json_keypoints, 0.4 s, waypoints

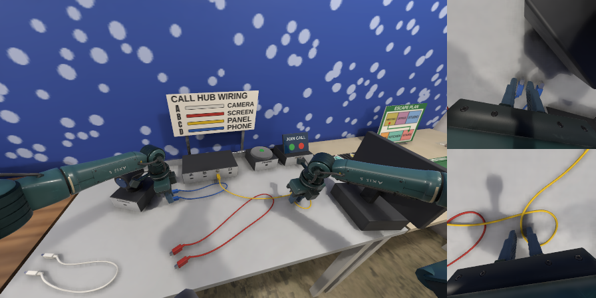R 446 -378 22, 20 1 -98, 3 -100 0, 22. L 558 107 22, 1 -9 -100, 99 11 0, 21. Base. Camera 117 -18 504, 83 -17 -53, -20 -98 0
{"right": {"points": [421.6, -378.7, 139.3, 445.6, -357.0, 21.9, 446.8, -398.8, 21.8]}, "left": {"points": [556.6, 118.0, 142.0, 577.8, 109.6, 22.4, 537.3, 105.2, 22.5]}, "base": [0.0, 0.0, 0.000]}

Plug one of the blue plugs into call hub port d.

{"right": {"points": [420.5, -378.5, 133.3, 444.6, -356.8, 15.9, 445.8, -398.6, 15.8]}, "left": {"points": [556.1, 117.7, 135.8, 577.3, 109.3, 16.3, 536.8, 105.0, 16.3]}}
